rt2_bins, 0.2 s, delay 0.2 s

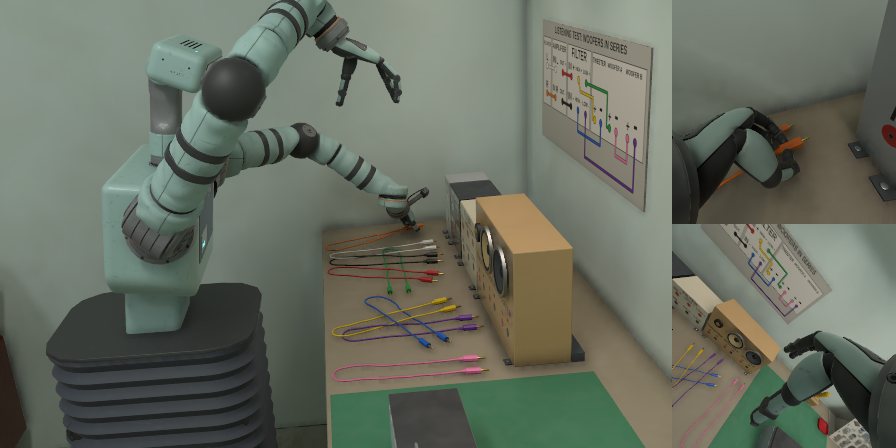R 443 -84 1321, 0 0 -100, 100 0 0, 81, tips 13 -10 103, 18 89 104, 3 90 105. L 586 598 813, 48 15 -86, 28 -96 0, 1, tips 15 -28 89, 16 -47 91, 5 -37 55. Base. Camera 377 -1438 1562, -1 94 -33, 100 -2 -9

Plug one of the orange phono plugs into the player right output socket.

0 128 128 128 128 128 128 0 128 128 128 128 128 128 128 128 128 139 119 134 127 129 105 255 128 128 128 128 128 128 128 128 128 128 128 128
